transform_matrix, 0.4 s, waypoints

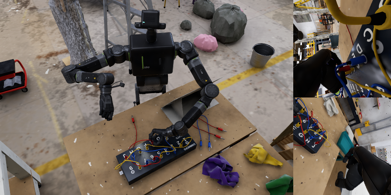R 435 -307 334, 15 -40 -91, 94 35 0, 17, tips 17 25 107, 17 70 108, 6 43 75, -10 40 67, -22 39 60. L 507 -49 105, 52 -62 -59, 77 64 1, 3, tips 16 -33 107, 18 -58 109, 6 -45 63, -10 -43 56, -22 -42 51. Base. Camera 1167 -92 1365, -64 2 -77, 7 100 -3
right matrix: -0.317 0.937 0.149 0.435 0.849 0.350 -0.395 -0.307 -0.422 0.002 -0.906 0.334; gripper: 0.017; thumb: 0.017 0.025 0.107; index: 0.017 0.070 0.108; middle: 0.006 0.043 0.075; ring: -0.010 0.040 0.067; little: -0.022 0.039 0.060
left matrix: -0.364 0.771 0.522 0.507 0.460 0.636 -0.619 -0.049 -0.810 0.014 -0.586 0.105; gripper: 0.003; thumb: 0.016 -0.033 0.107; index: 0.018 -0.058 0.109; middle: 0.006 -0.045 0.063; ring: -0.010 -0.043 0.056; little: -0.022 -0.042 0.051
base: 0.000 0.000 0.000

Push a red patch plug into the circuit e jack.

right matrix: -0.320 0.936 0.148 0.434 0.848 0.353 -0.395 -0.307 -0.422 -0.001 -0.907 0.335; gripper: 0.018; ring: -0.010 0.040 0.065; little: -0.021 0.039 0.059
left matrix: -0.425 0.773 0.471 0.501 0.519 0.634 -0.573 -0.043 -0.742 0.001 -0.671 0.084; gripper: 0.000; thumb: 0.019 -0.051 0.097; index: 0.022 -0.039 0.096; middle: 0.006 -0.044 0.063; little: -0.021 -0.041 0.051
